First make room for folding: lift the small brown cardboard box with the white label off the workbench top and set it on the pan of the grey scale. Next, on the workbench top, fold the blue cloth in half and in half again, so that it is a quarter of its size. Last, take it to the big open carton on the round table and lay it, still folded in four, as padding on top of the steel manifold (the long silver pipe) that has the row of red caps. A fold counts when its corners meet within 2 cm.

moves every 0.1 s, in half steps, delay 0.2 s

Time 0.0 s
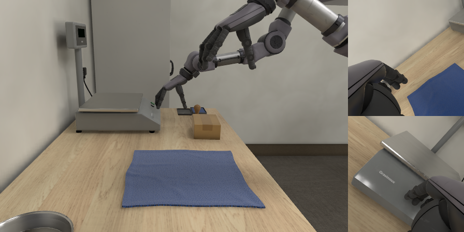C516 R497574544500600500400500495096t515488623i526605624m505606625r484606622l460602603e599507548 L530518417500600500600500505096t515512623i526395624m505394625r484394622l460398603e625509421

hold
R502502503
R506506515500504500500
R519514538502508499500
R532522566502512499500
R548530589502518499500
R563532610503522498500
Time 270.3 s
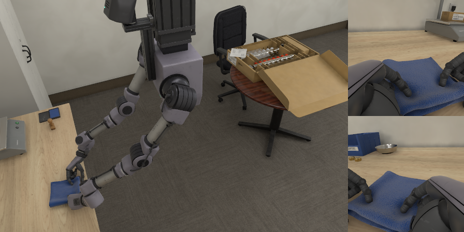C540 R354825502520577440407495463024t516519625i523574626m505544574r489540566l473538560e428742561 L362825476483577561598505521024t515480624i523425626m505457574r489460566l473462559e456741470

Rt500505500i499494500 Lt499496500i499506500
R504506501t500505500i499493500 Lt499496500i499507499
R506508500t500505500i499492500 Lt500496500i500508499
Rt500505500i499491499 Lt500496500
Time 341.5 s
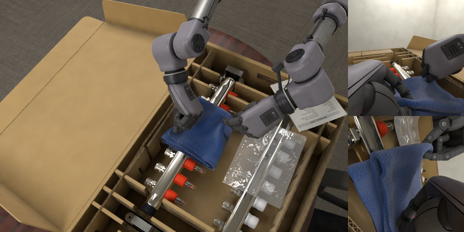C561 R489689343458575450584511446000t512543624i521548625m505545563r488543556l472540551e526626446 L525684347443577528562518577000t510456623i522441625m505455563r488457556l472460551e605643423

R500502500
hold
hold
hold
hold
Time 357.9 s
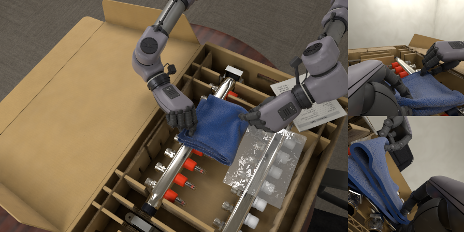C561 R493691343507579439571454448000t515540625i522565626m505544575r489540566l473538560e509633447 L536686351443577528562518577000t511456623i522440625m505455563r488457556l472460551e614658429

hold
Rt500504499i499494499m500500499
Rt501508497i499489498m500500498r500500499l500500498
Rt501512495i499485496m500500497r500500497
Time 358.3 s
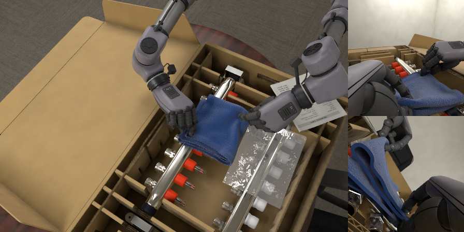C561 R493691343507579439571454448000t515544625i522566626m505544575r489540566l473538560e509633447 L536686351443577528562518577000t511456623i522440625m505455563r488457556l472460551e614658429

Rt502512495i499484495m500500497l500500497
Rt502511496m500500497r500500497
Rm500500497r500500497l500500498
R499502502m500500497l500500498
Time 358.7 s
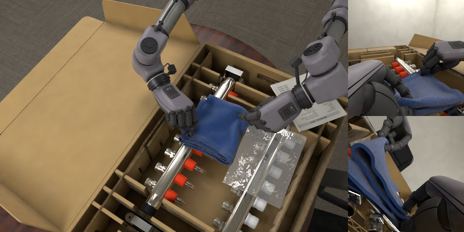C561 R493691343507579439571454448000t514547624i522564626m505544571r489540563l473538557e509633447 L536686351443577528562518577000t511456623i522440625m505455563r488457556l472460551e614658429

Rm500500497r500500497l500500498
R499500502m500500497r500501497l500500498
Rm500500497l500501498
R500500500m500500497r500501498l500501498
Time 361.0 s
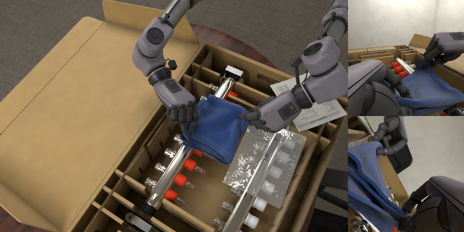C561 R494684343503577437574455450000t514547624i522563626m505545562r488543556l472540551e513637450 L536686352443577528562518577000t511456623i522440625m505455563r488457556l472460551e614658429

R503490499496500505500
hold
hold
hold
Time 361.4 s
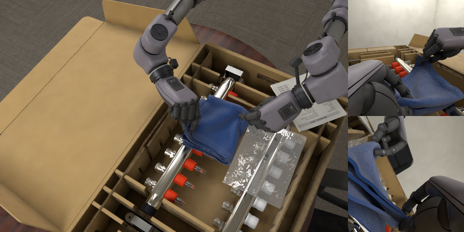C561 R495682342501576435576457451000t514547624i522563626m505545562r488543556l472540551e515638451 L536686352443577528562518577000t511456623i522440625m505455563r488457556l472460551e614658429

R502498494
R504494489498500499500
R505490485
R504492487497502501500
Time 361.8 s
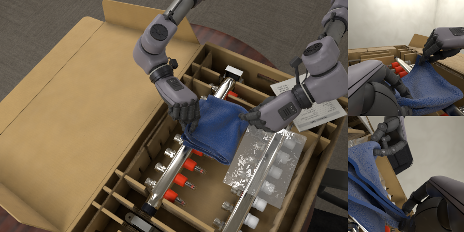C561 R495681341501576434576457452000t514547624i522563626m505545562r488543556l472540551e515638450 L536686352443577528562518577000t511456623i522440625m505455563r488457556l472460551e614658429

R504492487497502501500
R506494487497502501500
R505494485496500501500
R505496485495500503500
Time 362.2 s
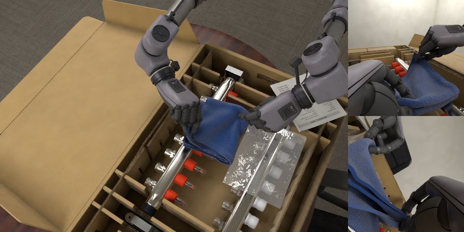C561 R496679338500574433576457452000t514547624i522563626m505545562r488543556l472540551e515637449 L536686352443577528562518577000t511456623i522440625m505455563r488457556l472460551e614658429

R505496485
R509498486497502501500
R509498486497502501500
R507496485497502501500
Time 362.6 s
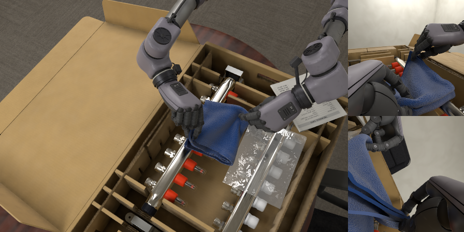C561 R497679335499573431576456452000t514547624i522563626m505545562r488543556l472540551e515635447 L536686352443577528562518577000t511456623i522440625m505455563r488457556l472460551e614658429

hold
R501498496
hold
hold
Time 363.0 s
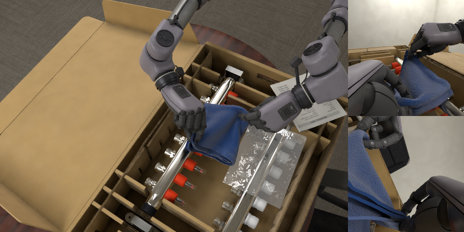C561 R498678333497572430576456452000t514547624i522563626m505545562r488543556l472540551e516634445 L536686351443577528562518577000t511456623i522440625m505455563r488457556l472460551e614658429

hold
R502502494
R504504489
R504504487
R504506489
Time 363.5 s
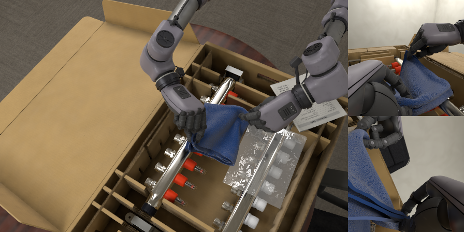C561 R498678332497572430576456452000t514547624i522563626m505545562r488543556l472540551e516633445 L536686352443577528562518577000t511456623i522440625m505455563r488457556l472460551e614658429

R505506491
R504506493
hold
hold
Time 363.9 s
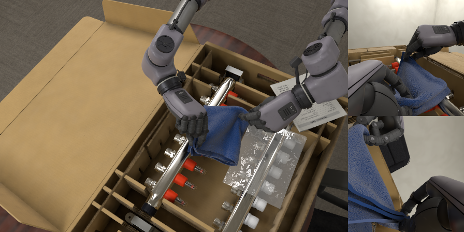C561 R499680330497572430576456452000t514547624i522562626m505545562r488543556l472540551e515630442 L536686352443577528562518577000t511456623i522440625m505455563r488457556l472460551e614658429

hold
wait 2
R499508502
R499516504
R496520505
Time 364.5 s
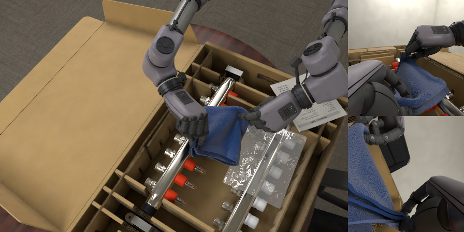C561 R499680330497572430576456452000t514547624i522562626m505545562r488543556l472540551e515629442 L536686352443577528562518577000t511456623i522440625m505455563r488457556l472460551e614658429

R496520505
R494518504
R494516504
R495512503
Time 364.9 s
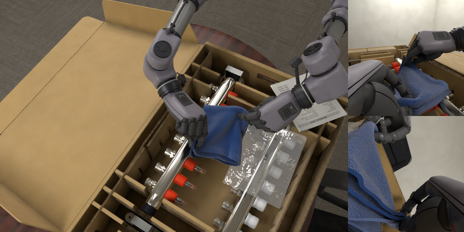C561 R499684331497572430576456452000t514547624i522562626m505545562r488543556l472540551e513628441 L536686352443577528562518577000t511456623i522440625m505455563r488457556l472460551e614658429

R497510503
R499504502
hold
hold
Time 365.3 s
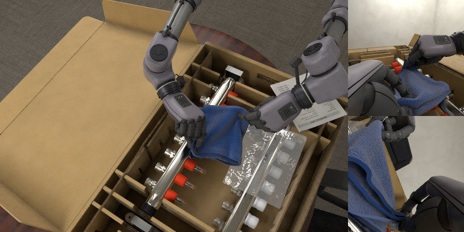C561 R498686332497572430576456452000t514547624i522562626m505545562r488543556l472540551e511626440 L536686351443577528562518577000t511456623i522440625m505455563r488457556l472460551e614658429

hold
Rt502510496
R497498501t501502498i499492497m500499503r500499502l500499502
R497496501t501488500i500500499m500498507r500499505l500499504
R495496503t501479501i501507500m500500508r500499507l501498508
R495496503t501479500i501509500m500501507r500500507
R492496506t500485500m500500506r500499505
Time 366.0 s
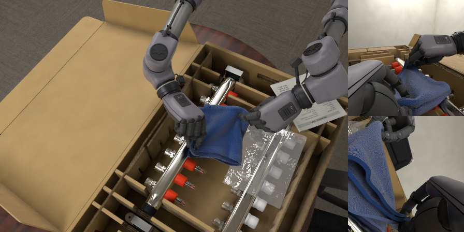C561 R498686332497572430576456452000t514543624i522561625m505544565r488542558l472539552e511627441 L536686352443577528562518577000t511456623i522440625m505455563r488457556l472460551e614658429

R492494506t500494500r500499504l500500502
R492494506t500499500i500500501
R492490504i500499500
R492488504i500499500
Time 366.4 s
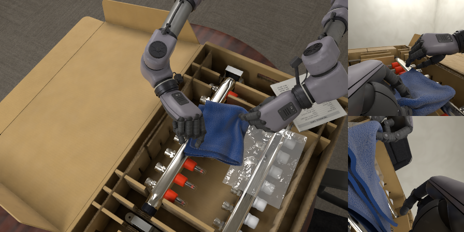C561 R496685333497572430576456452019t515523624i523570625m505543574r489541565l473538559e511629442 L536686352443577528562518577000t511456623i522440625m505455563r488457556l472460551e614658429

R494484506
R494480506
R496474505
R498470506
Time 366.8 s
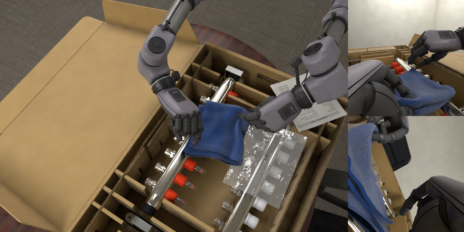C561 R495682334497572430576456452018t515523624i522569625m505543574r489540566l473538560e512631444 L536686351443577528562518577000t511456623i522440625m505455563r488457556l472460551e614658429

R500466506
R500468506
R501478503
hold
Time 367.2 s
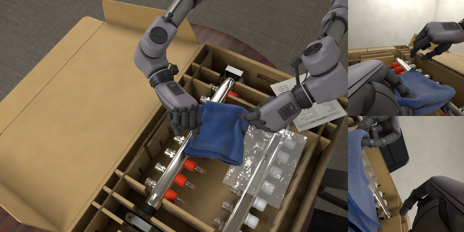C561 R494677335497572430576456452018t515523624i522569625m505543574r489540566l473538560e514635447 L536686351443577528562518577000t511456623i522440625m505455563r488457556l472460551e614658429

hold
hold
R519508494504500506500
R540516486509500511500
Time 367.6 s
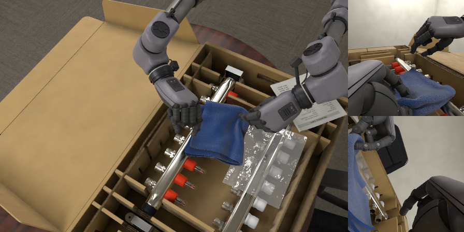C561 R494674335497572430576456452018t515523624i522569625m505543574r489540566l473538560e515636447 L536686351443577528562518577000t511456623i522440625m505455563r488457556l472460551e614658429

R555528480513500513500
R550536483513502513500
R535538488510502509500
R523536493506500506500
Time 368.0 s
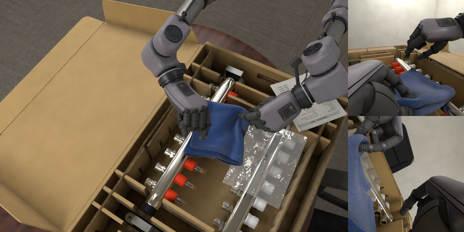C561 R501677333493575434578463450018t515523624i522569625m505543574r489540566l473538560e521635445 L536686351443577528562518577000t511456623i522440625m505455563r488457556l472460551e614658429

R509532497
R503522497
R500512500
hold
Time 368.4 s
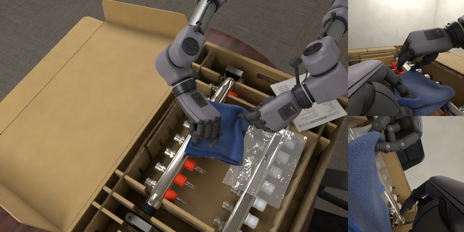C561 R506685332489578438580470448018t515523624i522569625m505543574r489540566l473538560e524633442 L536686352443577528562518577000t511456623i522440625m505455563r488457556l472460551e614658429

hold
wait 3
R500502500
hold
R498504499
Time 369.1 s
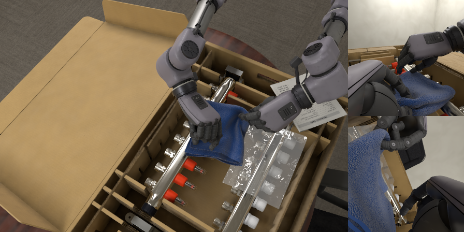C561 R506686331489578438580470448018t515523624i522569625m505543574r489540566l473538560e523632442 L536686352443577528562518577000t511456623i522440625m505455563r488457556l472460551e614658429

hold
R500504500
hold
hold
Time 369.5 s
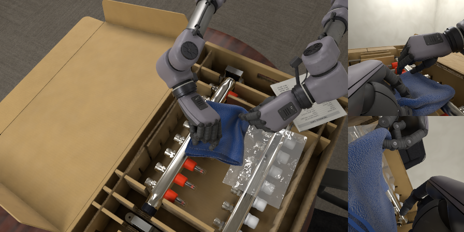C561 R506687331489578438580470448018t515523624i522569625m505543574r489540566l473538560e523632441 L536686352443577528562518577000t511456623i522440625m505455563r488457556l472460551e614658429

hold
R497500501 L497500503
R497502503 L494500506
R492502506 L489500509
R489500507 L488498511
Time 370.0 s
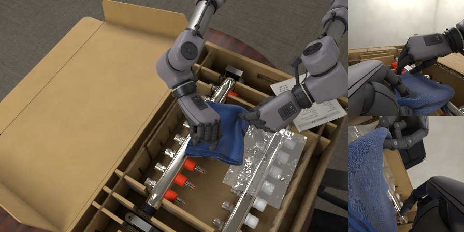C561 R506687331489578438580470448018t515523624i522569625m505543574r489540566l473538560e523632441 L536686352443577528562518577000t511456623i522440625m505455563r488457556l472460551e614658429

R487500508 L485498514
R487500508 L482498517
R487502508 L482498517
R487500508 L482498515
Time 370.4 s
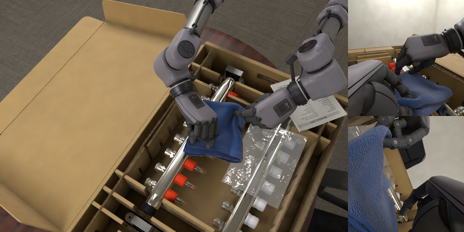C561 R504687333489578438580470448017t515524624i522569625m505543574r489540566l473538560e522633442 L533685354443577528562518577000t511456623i522440625m505455563r488457556l472460551e612657431

R489500507 L485500514
R492500506 L487500513
R494500504 L491500508
R495500503t500498501 L494500504
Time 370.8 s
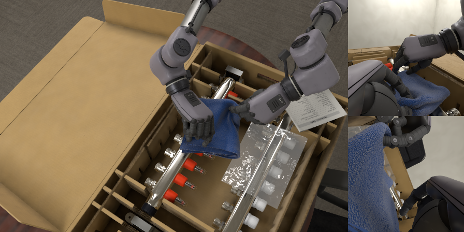C561 R501687334489578438580470448017t515524624i522569625m505543574r489540566l473538560e521634443 L530685357443577528562518577000t511456623i522440625m505455563r488457556l472460551e608657434

hold
hold
hold
hold
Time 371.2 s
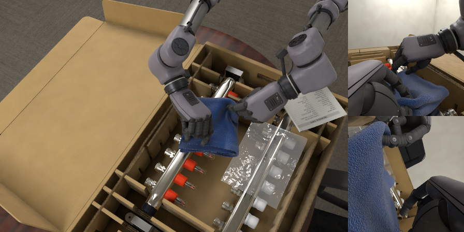C561 R501687335489578438580470448018t515523625i522569625m505543574r489540566l473538560e521634444 L529685358443577528562518577000t511456623i522440625m505455563r488457556l472460551e607657436

Rt500499500
hold
L500498500t504494498i499508497m500500501r500500501
Rt501499499 L500496500t504505500i500501499m500501505r500501504l500501503
L500494500t504517501i501492500m500502508r500502508l500501504
L502494501t503520502i501489501m500500506r500501507l501503506
L504494501t502519501i501489501m500500506r500501505l500502506
L504494501t500509500i500495500m500500505r500501503
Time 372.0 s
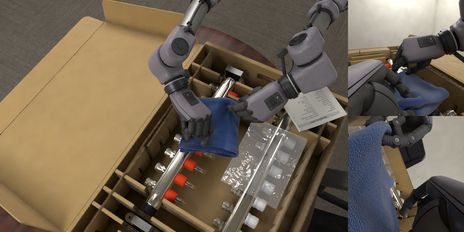C561 R500687335489578438580470448018t515523624i522569625m505543574r489540566l473538560e520634444 L529684358443577528562518577004t515466624i522436625m505457569r489459562l473461554e607657436

L506492502t500502500i500499500
L508490503
Rt500499501 L511490504
L512488502
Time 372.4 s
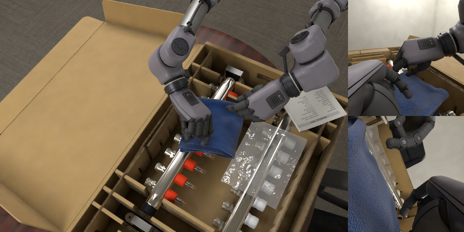C561 R500687335489578438580470448018t515523624i522569625m505543574r489540566l473538560e520634444 L530683358443577528562518577020t515478624i523429625m505457574r489460566l473463559e607657436

R500500500t500500501 L514484502
R500496500 L518480504
R500490500 L522474503
R499482504 L527468501
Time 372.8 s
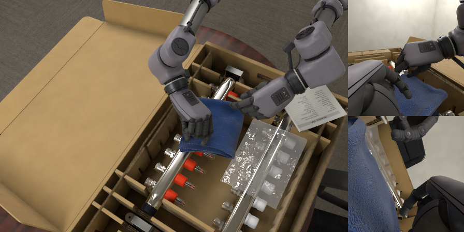C561 R500687335489578438580470448018t515523625i522569625m505543574r489540566l473538560e520634444 L532680359443577528562518577019t515478625i523429626m505457574r489460566l473463559e609657437

R494472506 L530464499
R489466509 L530460497
R486464510 L531460495
R486466510 L530460493
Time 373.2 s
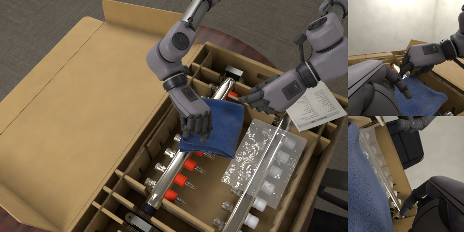C561 R500683336489578438580470448018t515523625i522569625m505543574r489540566l473538560e522635445 L538673359443577528562518577019t515478625i523429626m505457575r489460566l473463559e612658437

R489474509 L527468494
R492484506 L521476494
R492492504 L514486496
R497496501 L505492497
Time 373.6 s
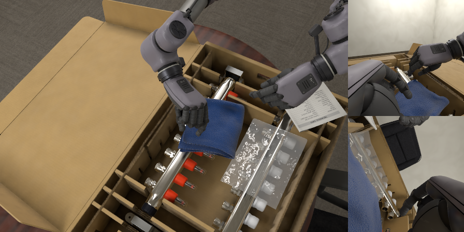C561 R497677338489578438580470448018t515523625i522569625m505543574r489540566l473538560e522637447 L544666358443577528562518577019t515478625i523429626m505457575r489460566l473463559e617659434

L500498500
hold
R500500500
hold
hold
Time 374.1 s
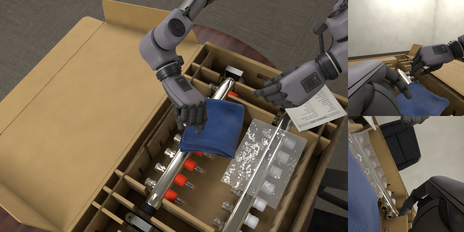C561 R497676338489578438580470448018t515523625i522569625m505543574r489540566l473538560e522637447 L545665358443577528562518577019t515478625i523429626m505457575r489460566l473463559e619659433

Lt515493500i501489501m500500506r500500502
Lt539475493i503467497m500489531r500501516l500500506
Lt550455477i505446486m500446550r499475547l499491530
Lt536441461i506446476m500403529r494424547l491454544
Lt502440456i504464477m500403495r492402518l485425525
Lt484460471i502482484m500441476r492420484l485430499
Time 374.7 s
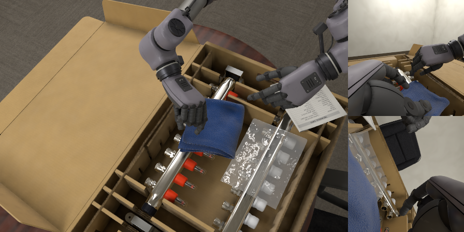C561 R497676338489578438580470448018t515523625i522569625m505543574r489540566l473538560e522637447 L545665358443577528562518577020t554456618i526397623m505445608r489460587l473463569e619659433

Lt490485490i501495496m500489492r497471486
Lt494499501i500503504m500509507r499494495l497488491
Lt497508510i499510510m500555521r503527515l501502502
Lt489514514i498521516m500596494r507578509l509541514
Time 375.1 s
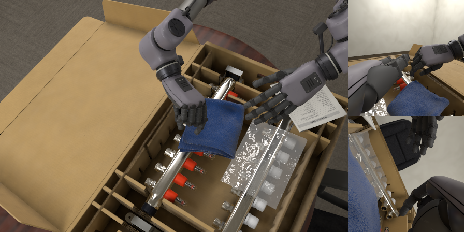C561 R497676338489578438580470448018t515523625i522569625m505543574r489540566l473538560e522637447 L545665358443577528562518577028t558398576i530360600m505351606r480360603l457386593e619659433

Lt480519515i497523515m500592454r508598469l516576493
Lt480515509i498518510m500552439r505570444l514571460
Lt486507503r501524448
Lt495505502i500504502
